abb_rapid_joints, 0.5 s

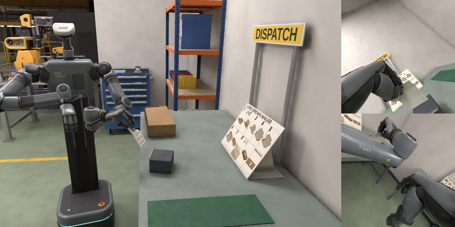R joints 51 44 -75 136 16 -92 86, 439 12 1013, 10 1 -99, 98 18 10, 71, tips 17 3 124, 28 90 124, 6 90 125, -16 90 121. L joints 36 26 -39 79 -45 -102 88, 662 302 1076, 35 68 -64, -29 -57 -77, 0, tips 17 -39 123, 24 -51 124, 6 -52 125, -12 -46 120. Torso joints 724. Base. Camera 1806 153 1522, -91 28 -31, 30 96 1
T_ROB_R: MoveAbsJ [51.2,44.4,-75.4,136.2,16.1,-91.6,86.5], vmax, fine, tool0;
T_ROB_R: g_MoveTo 71.0;
T_ROB_R: Set_thumb [16.9,2.9,123.8];
T_ROB_R: Set_index [27.6,90.4,124.4];
T_ROB_R: Set_middle [5.6,90.5,125.0];
T_ROB_R: Set_ring [-16.5,90.2,121.1];
T_ROB_L: MoveAbsJ [35.8,25.9,-38.9,79.3,-45.2,-101.6,88.1], vmax, fine, tool0;
T_ROB_L: g_MoveTo 0.0;
T_ROB_L: Set_thumb [16.6,-39.0,123.2];
T_ROB_L: Set_index [23.8,-50.8,124.5];
T_ROB_L: Set_middle [5.6,-52.4,124.8];
T_ROB_L: Set_ring [-12.5,-45.9,120.4];
Set_torso [724.2];
Set_base [0.0,0.0,0.0];

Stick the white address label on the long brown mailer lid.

T_ROB_R: MoveAbsJ [51.2,44.4,-75.5,136.3,16.1,-91.7,86.5], vmax, fine, tool0;
T_ROB_R: g_MoveTo 70.5;
T_ROB_R: Set_thumb [17.0,2.7,123.4];
T_ROB_R: Set_index [27.5,90.1,124.2];
T_ROB_R: Set_middle [5.6,90.7,125.0];
T_ROB_R: Set_ring [-16.0,90.0,121.1];
T_ROB_L: MoveAbsJ [35.9,26.3,-38.5,79.5,-45.0,-101.1,87.9], vmax, fine, tool0;
T_ROB_L: Set_thumb [18.0,-49.2,119.9];
T_ROB_L: Set_index [22.9,-43.6,121.5];
T_ROB_L: Set_middle [5.6,-49.3,123.0];
T_ROB_L: Set_ring [-12.9,-46.1,120.0];
